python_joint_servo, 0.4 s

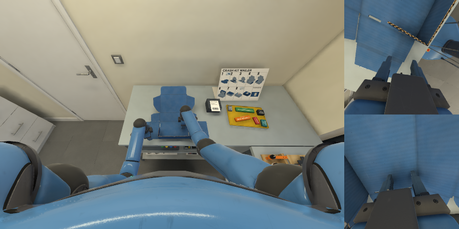R joints -15 24 54 0 -78 -77, 546 -93 15, 0 0 -100, 100 2 0, 50. L joints -3 -2 95 5 -89 -73, 436 177 52, 7 -9 -99, -97 -25 -5, 54. Torso joints 842. Base. Head 0 58. Camera 96 0 904, 53 0 -85, 0 -100 0
right.servo_j([-0.255, 0.420, 0.937, 0.003, -1.360, -1.340])
right.gripper.move(0.050)
left.servo_j([-0.053, -0.038, 1.664, 0.089, -1.549, -1.266])
left.gripper.move(0.054)
torso.move(0.842)
base.move(0.000, 0.000, 0.000)
head.move(0.000, 1.013)

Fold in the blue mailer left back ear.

right.servo_j([-0.253, 0.433, 0.888, 0.008, -1.333, -1.339])
left.servo_j([0.065, -0.031, 1.681, 0.183, -1.490, -1.144])
left.gripper.move(0.051)
